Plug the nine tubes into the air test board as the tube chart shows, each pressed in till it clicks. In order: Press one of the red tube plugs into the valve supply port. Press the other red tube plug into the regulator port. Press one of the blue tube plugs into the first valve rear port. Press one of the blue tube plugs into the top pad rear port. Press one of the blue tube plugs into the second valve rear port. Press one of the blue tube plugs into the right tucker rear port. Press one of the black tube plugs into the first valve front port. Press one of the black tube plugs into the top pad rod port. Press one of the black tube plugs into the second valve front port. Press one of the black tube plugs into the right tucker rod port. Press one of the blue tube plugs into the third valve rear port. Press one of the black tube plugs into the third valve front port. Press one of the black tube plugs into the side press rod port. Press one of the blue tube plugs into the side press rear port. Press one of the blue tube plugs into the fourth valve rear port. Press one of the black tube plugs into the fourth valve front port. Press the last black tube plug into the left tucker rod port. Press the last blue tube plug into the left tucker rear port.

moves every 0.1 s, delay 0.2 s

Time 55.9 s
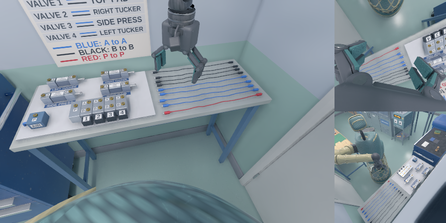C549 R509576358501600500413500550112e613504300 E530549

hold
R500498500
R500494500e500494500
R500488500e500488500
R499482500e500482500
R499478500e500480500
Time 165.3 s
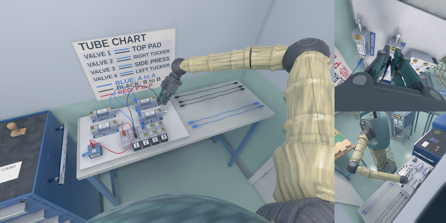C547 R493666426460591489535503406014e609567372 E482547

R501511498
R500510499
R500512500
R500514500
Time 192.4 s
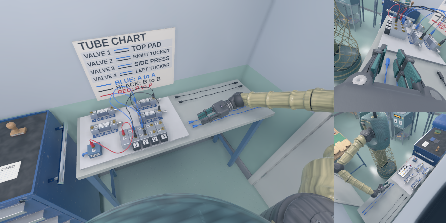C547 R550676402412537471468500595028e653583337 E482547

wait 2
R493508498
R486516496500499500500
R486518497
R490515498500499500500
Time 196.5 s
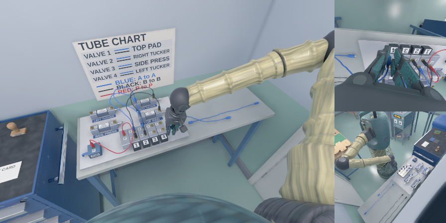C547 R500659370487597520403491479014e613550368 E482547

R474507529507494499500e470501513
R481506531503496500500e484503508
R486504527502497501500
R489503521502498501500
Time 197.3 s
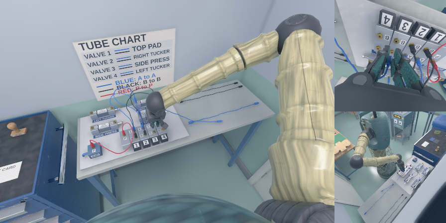C547 R483663386488593534406500466014e595551376 E482547

hold
R500499499501500500500
hold
R500500500
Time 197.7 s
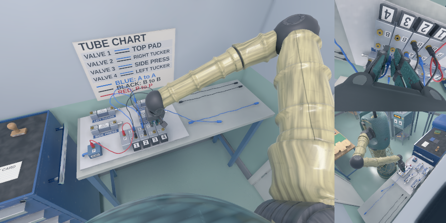C547 R482664388487593535406500466014e594551376 E482547

hold
hold
hold
R497507498
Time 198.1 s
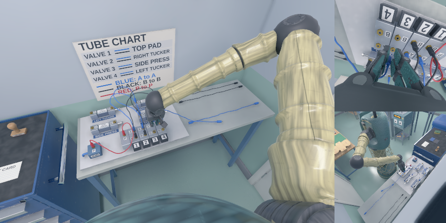C547 R482664388487593535406500466014e594551376 E482547

R494514498
R494515498
R497513499
R499511499e500511502
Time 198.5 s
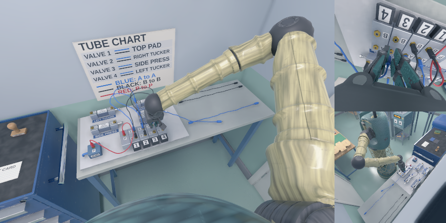C547 R480668388487593535406500466014e592552378 E482547

R500510499e501510502
R500512500
R500514500
R500512500
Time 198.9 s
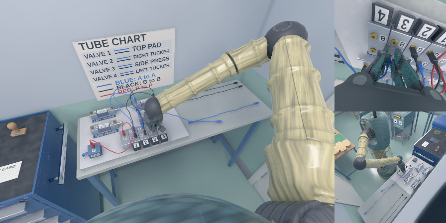C547 R480671388487592537406500466014e590556379 E482547

hold
hold
hold
hold
R500505500
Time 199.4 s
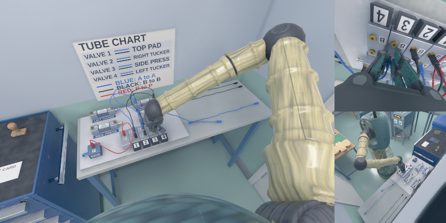C547 R480673388487592537406500466014e590557379 E482547

R500502500498499500514
hold
R500502500498500499500
hold
R500497499
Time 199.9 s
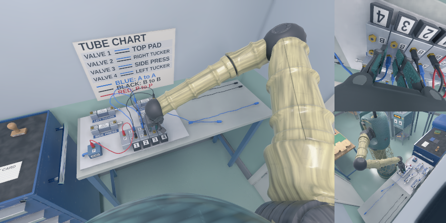C547 R480673387487592536406500465028e590557379 E482547

R502487493
R505476487
R510468483499501501500
R516465483497503503500e532485484
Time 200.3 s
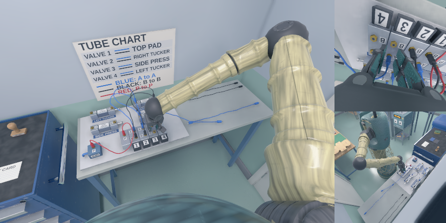C547 R481670386487593535406500465028e591556378 E482547

R526471488492506506500e551494477
R536481495488509509500
R541488502486510511500
R542493505484511512500
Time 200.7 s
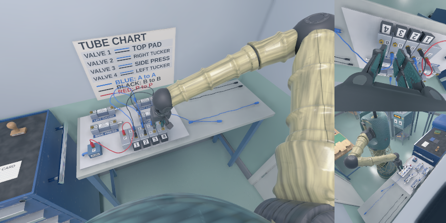C547 R492655380482595527404489474028e612549368 E482547

R539496510483513512500
R537499516482514512500e552523463
R534503525480515512500e539523470
R529507534477516512500e523522482
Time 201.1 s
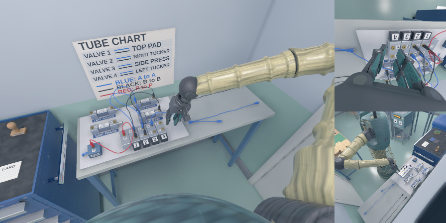C547 R507653383470595511405470494028e632554356 E482547

R522512542476516511500e507520496
R516515546476516510500e498519505
R511516548476516510500e489520513
R510515548476516509500e485521516
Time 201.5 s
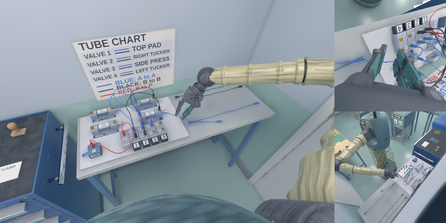C547 R520659401452587485415459533028e642566349 E482547

R510516548476516509500
R510516548476517509500
R509516548477517509500
R509515547477516509500e475530518
